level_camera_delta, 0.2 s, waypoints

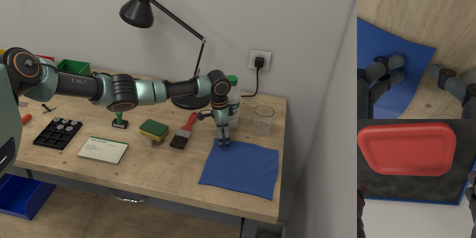R 53 674 139, 29 93 -23, 29 14 95, 126, tips 0 -75 146, 12 74 147, -12 74 147. L 170 859 1011, 15 99 -3, -5 3 100, 32, tips 0 26 146, 12 -23 146, -12 -24 147. Camera 877, 1 61 80, 100 -1 0

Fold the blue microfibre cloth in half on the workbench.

R503500501500500500500t500500500 L498512500500500501499t500497500i500500502m500502500
